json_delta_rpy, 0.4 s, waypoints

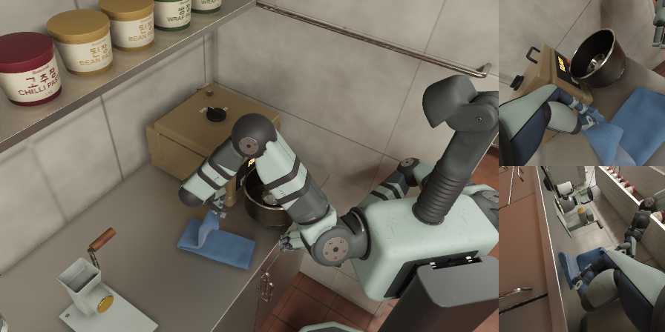R 247 238 49, 28 48 -83, -6 87 49, 0, tips 18 37 68, 14 40 104, 5 37 63, -8 34 56. L 341 430 168, -1 0 -100, -80 60 1, 0, tips 14 -29 105, 16 -45 106, 5 -38 53, -8 -36 47. Camera -389 519 1086, 69 -17 -71, -19 -98 5

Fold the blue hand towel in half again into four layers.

{"right": {"position": {"x": -0.4, "y": 0.3, "z": -0.2}, "thumb": {"thumb_x": 0.0, "thumb_y": 0.3, "thumb_z": 0.5}, "index": {"index_x": 0.0, "index_y": -0.7, "index_z": -0.2}, "middle": {"middle_x": -0.1, "middle_y": -0.4, "middle_z": 0.5}, "ring": {"ring_x": 0.3, "ring_y": -0.3, "ring_z": 0.6}}, "left": {"position": {"x": 35.6, "y": 48.3, "z": 51.2}, "rotation": {"roll": -0.3, "pitch": -0.4, "yaw": 1.8}, "thumb": {"thumb_x": 0.0, "thumb_y": -18.5, "thumb_z": -6.8}, "index": {"index_x": 1.1, "index_y": 18.1, "index_z": -8.0}, "middle": {"middle_x": 0.0, "middle_y": 0.0, "middle_z": -0.1}, "ring": {"ring_x": 0.0, "ring_y": 0.0, "ring_z": -0.1}}}
